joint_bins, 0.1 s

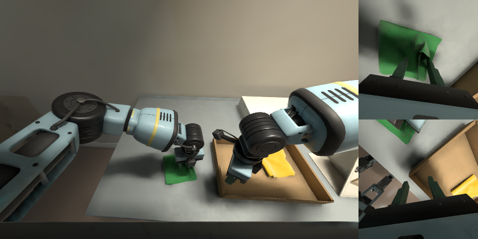R joints 135 40 -125 136 91 -64 29, 329 -173 153, 0 0 -100, 86 -50 0, 50. L joints 106 1 -115 88 -93 69 -81, 416 -32 24, 0 6 -100, 19 -98 -6, 50. Torso joints 459. Base. Head 0 46. Camera 162 0 577, 70 0 -72, 0 -100 0

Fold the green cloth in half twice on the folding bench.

128 128 128 128 128 128 128 115 127 129 129 128 127 126 128 152 128 128 128 128 128 128
